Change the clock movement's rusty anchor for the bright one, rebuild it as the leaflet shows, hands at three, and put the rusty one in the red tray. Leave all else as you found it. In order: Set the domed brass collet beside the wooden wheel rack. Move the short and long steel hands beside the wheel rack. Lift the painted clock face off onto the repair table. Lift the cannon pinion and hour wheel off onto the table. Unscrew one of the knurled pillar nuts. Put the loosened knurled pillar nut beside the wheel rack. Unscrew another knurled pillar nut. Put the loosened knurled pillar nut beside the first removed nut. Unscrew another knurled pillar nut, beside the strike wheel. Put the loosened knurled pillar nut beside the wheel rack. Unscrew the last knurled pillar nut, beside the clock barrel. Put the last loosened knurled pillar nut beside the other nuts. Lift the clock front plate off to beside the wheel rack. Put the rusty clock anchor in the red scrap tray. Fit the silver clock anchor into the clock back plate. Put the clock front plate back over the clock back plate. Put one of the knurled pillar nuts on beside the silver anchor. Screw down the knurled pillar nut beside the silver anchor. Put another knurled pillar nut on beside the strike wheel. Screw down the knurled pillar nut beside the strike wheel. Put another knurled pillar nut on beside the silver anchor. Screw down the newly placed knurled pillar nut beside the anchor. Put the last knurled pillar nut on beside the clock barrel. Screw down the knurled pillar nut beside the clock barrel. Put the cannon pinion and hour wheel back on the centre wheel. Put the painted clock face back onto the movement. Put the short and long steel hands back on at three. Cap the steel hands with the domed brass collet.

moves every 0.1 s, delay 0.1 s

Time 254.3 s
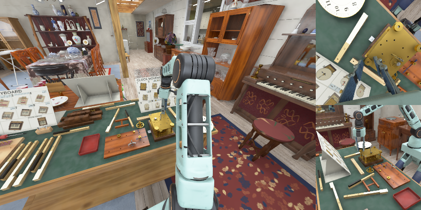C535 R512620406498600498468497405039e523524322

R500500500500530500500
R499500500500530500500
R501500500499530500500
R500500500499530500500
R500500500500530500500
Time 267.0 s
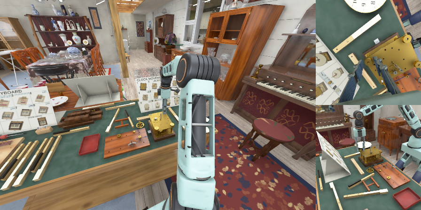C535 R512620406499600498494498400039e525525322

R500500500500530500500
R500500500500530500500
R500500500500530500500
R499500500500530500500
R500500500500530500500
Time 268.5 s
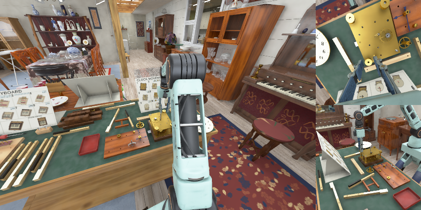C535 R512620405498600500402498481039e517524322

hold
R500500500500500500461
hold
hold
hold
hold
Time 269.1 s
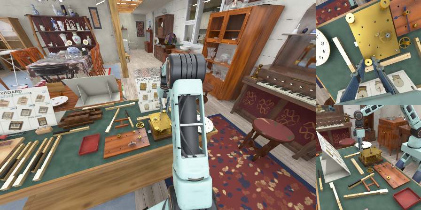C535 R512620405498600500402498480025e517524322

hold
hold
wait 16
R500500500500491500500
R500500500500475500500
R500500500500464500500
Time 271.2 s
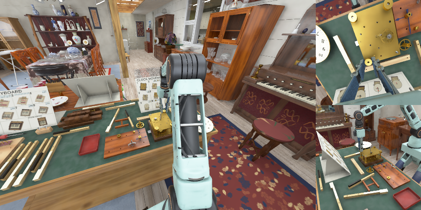C535 R512620405498600500403498475025e517524322

R500500500500461500500
R500500500500462500500
R500500500500461500500
R500500500500461500500
R500500500500461500500
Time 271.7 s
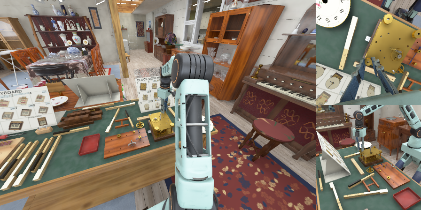C535 R512620406499600498450498413025e522524322

R500500500500461500500
R500500500500461501500
R500500500500461500500
R500500500500462500500
R500500500500462500500
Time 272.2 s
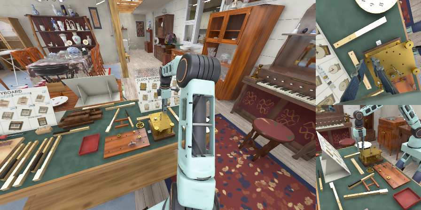C535 R511620406501600498522498403025e526525323

R500500500500461501500
R500500500500461501500
R500500500500460500500
R500500500500460500500
R500500500500461500500
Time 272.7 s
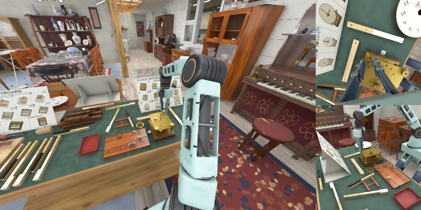C535 R511620405501600499583498444025e531526323

R500500500500461500500
R500500500500461501500
R500500500500461501500
R500500500500470500500
R500500500500486500500
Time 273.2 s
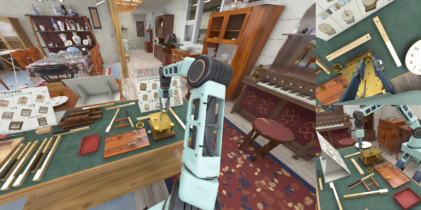C535 R511620405502600500600498508025e536527324

hold
hold
R500500500500500500500
hold
hold
R500499500
hold
R500498500
hold
R500500500
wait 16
R500500500500500500514
hold
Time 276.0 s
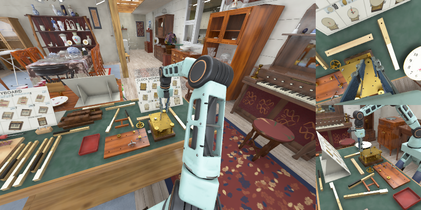C535 R511620405502600500598498520025e536528324

hold
hold
hold
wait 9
R500500500500500500461
hold
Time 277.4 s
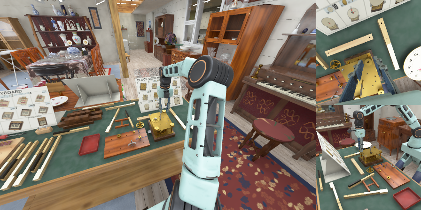C535 R511620405502600500598498520039e536528324

hold
hold
hold
hold
hold
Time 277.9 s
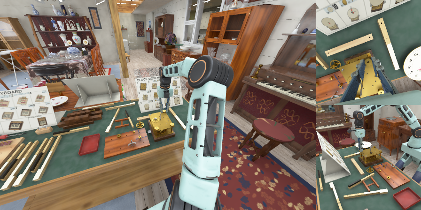C535 R511620405502600500598498520025e536528324

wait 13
R500500500500500500515
R500500500500500500514
hold
hold
hold
hold
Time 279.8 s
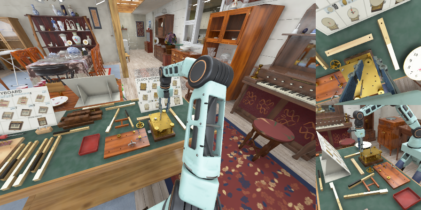C535 R511620405502600500598498520039e536528324

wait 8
R500500500500505500500
R500500500500517500500
R500500500500526500500
R500500500500529500500
R500500500500530500500
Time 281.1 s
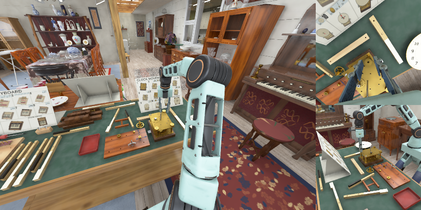C535 R511620405502600499600498491039e535527324

R500500500500530500500
R500500500500531500500
R499500500500530500500
R500500500500530499500
R500500500500531499500
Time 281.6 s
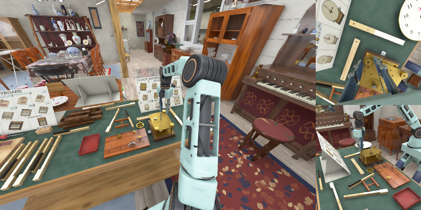C535 R510620405501600499579498438039e531526323

R500500500500530500500
R500499500500530500500
R500499500500530500500
R500500500500530500500
R501501500500530500500
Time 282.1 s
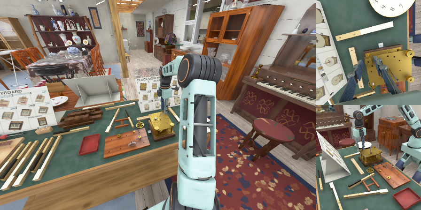C535 R511620406500600498532498405039e527525323

R500500500500530500500
R500500500500530500500
R500500500500530500500
R500500500500530500500
R499500500500530500500
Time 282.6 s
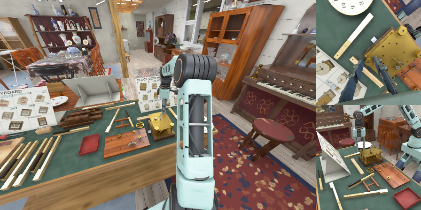C535 R512620406499600498474498403039e524524322

R500500500500530499500
R500500500500530499500
R500500500500529500500
R501500500500530500500
R500500500500531500500
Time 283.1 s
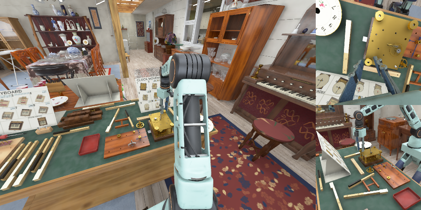C535 R512620406499600499425498433039e520524322

R500500500500530500500
R500500500500530500500
R500500500500525500500
R499500500500513500500
hold
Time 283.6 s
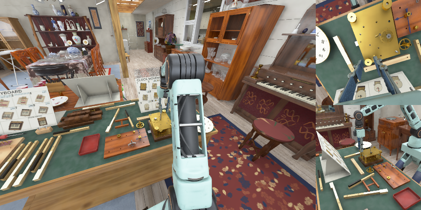C535 R512620405499600500402498479039e517524322

hold
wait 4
R500500500500500500461
hold
hold
hold
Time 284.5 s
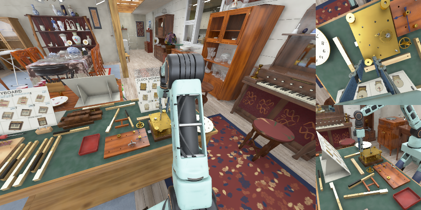C535 R512620405499600499402499480026e516524322

hold
hold
hold
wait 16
R500500500500498500500
R500500500500492500500
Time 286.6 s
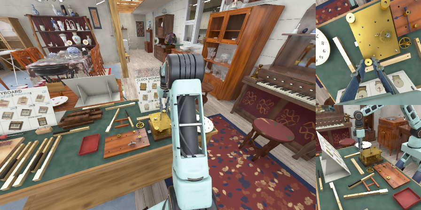C535 R512620405499600499402499480025e516524322

R500500500500487500500
R500500500500485500500
R500500500500485500500
R500500500500485500500
R500500500500485500500
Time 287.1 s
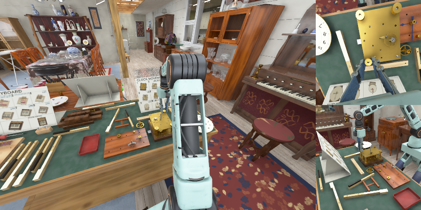C535 R512620406499600499409499458025e518524322

R500500500500485500500
R500500500500485500500
R500500500500485500500
R500500500500485500500
R500500500500485500500
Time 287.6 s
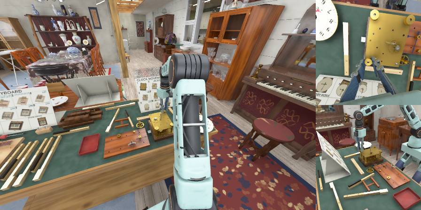C535 R512620406499600499425499434025e519524322

R500500500500485500500
R500500500500485500500
R500500500500485500500
R500500500500485500500
R500500500500485500500
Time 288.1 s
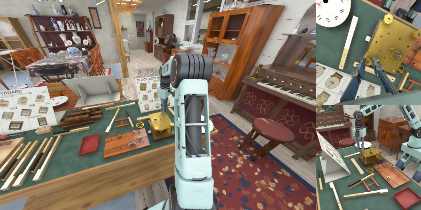C535 R512620406499600499447499415025e521524322

R500500500500485500500
R500500500500487500500
R500500500500493500500
hold
hold
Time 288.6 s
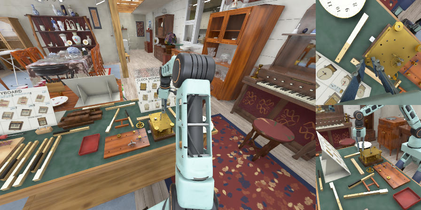C535 R511620406500600498468498405025e522524322

R500500500500494500500
R500500500500480500500
R500500500499469500500
R500500500499464500500
R500500499500463500500
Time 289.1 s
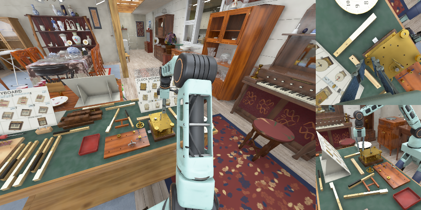C535 R511620406500600498495498400025e524524322

R500500499500463501500
R500500500499464501500
R500499500499464500500
R500499499500463500500
R500499499500464500500
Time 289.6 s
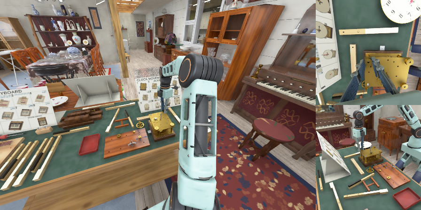C535 R511620406501600498561498420025e528525323

R500499500500464500500
R500499500500464500500
R500499500500463500500
R500499500500463500500
R500499500500464500500
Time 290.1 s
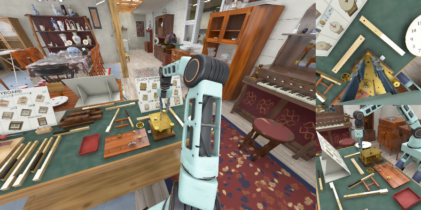C535 R511620405502600500598498478025e533526323

R500499500500469500500
R500499500500484500500
hold
hold
R500500500500500500500
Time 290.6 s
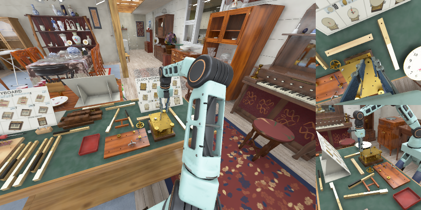C535 R511620405502600500598498520025e536527324

R500499500
hold
R500498500e505502501
hold
R500500500
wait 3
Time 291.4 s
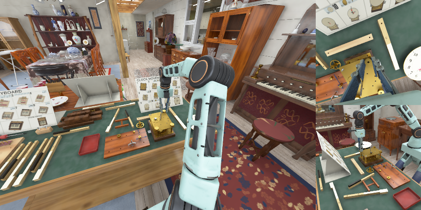C535 R511620405502600500598498520025e537528324

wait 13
R500500500500500500514
hold
hold
hold
hold
hold
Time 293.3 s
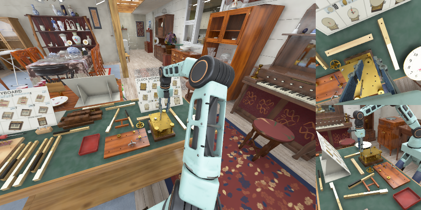C535 R511620405502600500598498520039e537528324

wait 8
R500500500500506500500
R500500500500518500500
R500500500500527500500
R500500500500530500500
R500500500500530500500
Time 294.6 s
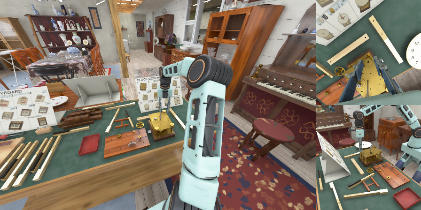C535 R511620405502600500600498490039e535527324

R500500500500530500500
R500500501500530500500
R500500501500530499500
R499500500500530499500
R500500500500531500500
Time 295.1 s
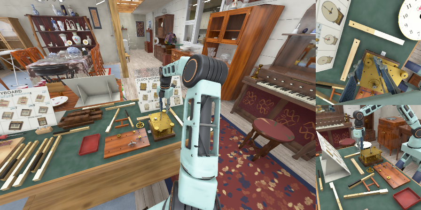C535 R511620406502600499578498437039e531526323

R501500500500530500500
R500500500500530500500
R499499500500530500500
R500499500500530500500
R501500500500530500500
